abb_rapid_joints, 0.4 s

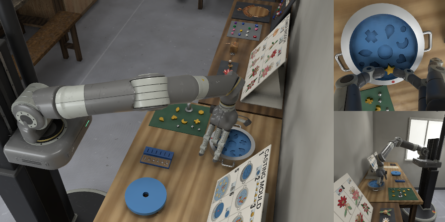R joints 2 70 52 75 144 -79 11, 641 287 32, -3 -8 -100, -33 -94 8, 19, tips 0 -23 158, 30 111 168, 0 19 161, -30 111 167. Torso joints 780. Camera 658 -706 1122, -17 70 -69, 97 23 -1
MoveAbsJ [1.6,70.0,52.4,75.1,144.1,-79.0,10.5], vmax, fine, tool0;
g_MoveTo 18.7;
Set_thumb [0.0,-22.9,158.0];
Set_index [30.3,111.0,168.1];
Set_middle [0.0,19.1,160.6];
Set_ring [-30.3,111.1,167.3];
Set_torso [780.1];

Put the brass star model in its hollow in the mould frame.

MoveAbsJ [1.4,70.4,52.1,74.9,143.7,-78.6,10.5], vmax, fine, tool0;
g_MoveTo 3.9;
Set_thumb [0.0,-20.5,157.2];
Set_index [30.3,117.2,162.8];
Set_middle [0.0,15.4,158.8];
Set_ring [-30.3,111.0,167.3];
